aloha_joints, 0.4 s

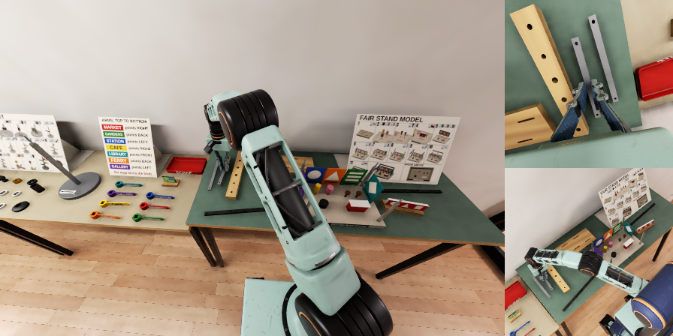R joints -35 51 -8 68 7 62 31, 567 312 38, 0 0 -100, 9 100 0, 13. Torso joints 280. Base. Camera 1 140 618, 70 4 -72, 6 -100 0
[-0.605, 0.886, -0.140, 1.194, 0.123, 1.074, 0.547, 0.09, 0.280, 0.000, 0.000, 0.000]

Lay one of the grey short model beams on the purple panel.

[-0.588, 0.785, -0.144, 1.281, 0.114, 1.085, 0.518, 0.00, 0.280, 0.000, 0.000, 0.000]
